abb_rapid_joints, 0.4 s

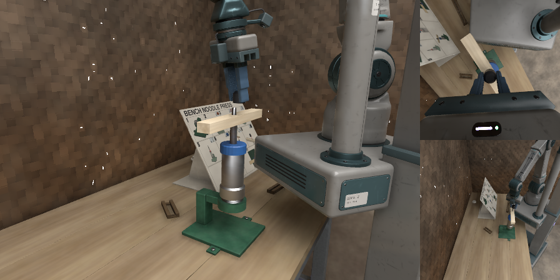R joints -82 3 6 128 -3 58 168, 82 307 336, 4 -18 -98, -98 -20 0, 27. Torso joints 553. Base. Camera -492 561 390, 92 -30 -24, -31 -95 0
MoveAbsJ [-81.6,3.3,6.4,128.3,-3.3,58.5,168.3], vmax, fine, tool0;
g_MoveTo 27.0;
Set_torso [552.5];
Set_base [0.0,0.0,0.0];

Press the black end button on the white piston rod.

MoveAbsJ [-81.7,4.1,6.6,127.6,-3.5,58.3,168.4], vmax, fine, tool0;
g_MoveTo 0.0;
Set_base [0.1,0.1,0.0];
